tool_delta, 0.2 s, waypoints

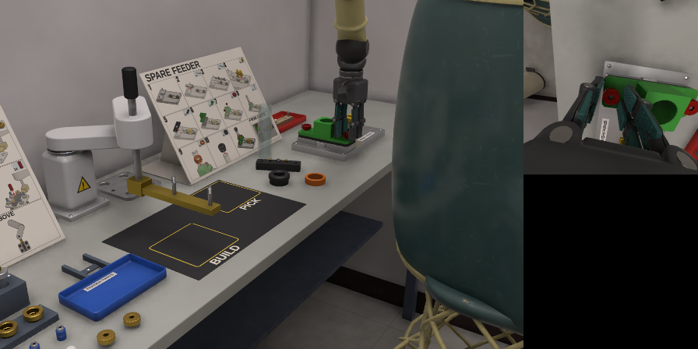R 237 527 1575, 0 100 0, -74 0 67, 34. Base. Camera 1449, 0 38 92, 100 0 0

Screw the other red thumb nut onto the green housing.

R500499500500500500483 B500500500
